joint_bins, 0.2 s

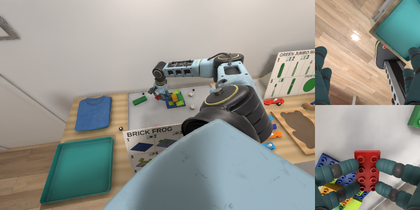R joints 38 71 -63 87 75 -67 19, 428 -440 47, 1 0 -100, 100 -5 1, 19, tips 19 -18 109, 19 18 109, -19 18 109, -19 -18 109. L joints 78 64 -54 101 -91 115 -56, 455 341 370, 0 0 -100, 0 -100 0, 112, tips 19 66 131, 19 -66 131, -19 -66 131, -19 66 131. Torso joints 727. Base. Head -48 55. Camera 101 -54 677, 38 -43 -82, -74 -67 0

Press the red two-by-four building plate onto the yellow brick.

122 143 128 135 135 134 67 8 128 128 128 128 127 127 128 127 127 128 129 127 128 128 128 128 128 128 128 255 128 128 128 128 128 128 128 128 128 128 128 128 128 128 128 128 128 128
